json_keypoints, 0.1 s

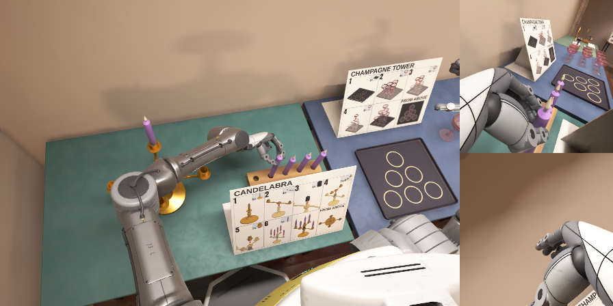R 316 -593 558, 86 51 -11, 51 -80 30, 104, tips 9 -10 133, 25 112 135, 7 113 135, -11 113 131. L 466 -259 181, -69 -32 -65, -42 91 0, 15, tips 16 -35 134, 26 -66 136, 7 -66 135, -11 -44 65. Base. Camera 185 171 1123, 36 -28 -89, -50 -86 7
{"right": {"points": [213.8, -654.0, 571.7, 284.7, -543.8, 539.4, 348.3, -643.1, 576.6], "thumb": [8.8, -9.9, 133.1], "index": [24.9, 112.2, 134.9], "middle": [6.5, 112.7, 135.3], "ring": [-11.4, 113.1, 131.3]}, "left": {"points": [548.9, -220.1, 258.9, 458.7, -242.8, 181.1, 473.3, -274.3, 181.2], "thumb": [16.0, -35.1, 134.1], "index": [25.6, -66.1, 135.5], "middle": [6.6, -65.9, 135.2], "ring": [-11.2, -44.0, 64.9]}, "base": [0.0, 0.0, 0.000]}

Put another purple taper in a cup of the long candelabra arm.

{"right": {"points": [213.6, -653.7, 571.9, 284.5, -543.4, 539.5, 348.1, -642.7, 577.0]}, "left": {"points": [548.9, -218.1, 267.7, 461.9, -248.0, 190.0, 470.6, -266.4, 190.0], "thumb": [17.0, -48.1, 130.1], "index": [24.4, -59.5, 133.6], "middle": [6.9, -59.3, 132.6], "ring": [-11.2, -44.8, 63.4]}, "base": [0.2, 0.1, 0.000]}
